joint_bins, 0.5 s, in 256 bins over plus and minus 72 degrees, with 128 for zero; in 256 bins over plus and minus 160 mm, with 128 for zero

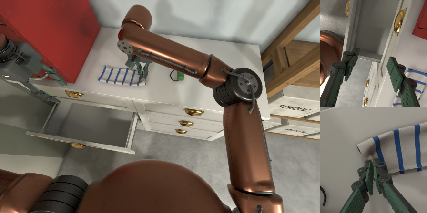R joints 116 21 -63 78 96 -99 -98, 664 154 34, 0 5 -100, -2 100 5, 4. L joints 155 113 -102 125 122 -110 135, 473 433 141, 0 0 -100, 100 -2 0, 60. Torso joints 125. Camera 283 10 586, 38 6 -92, 16 -99 0

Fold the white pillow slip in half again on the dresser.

132 132 132 131 130 128 131 0 128 128 128 128 128 128 128 111 129
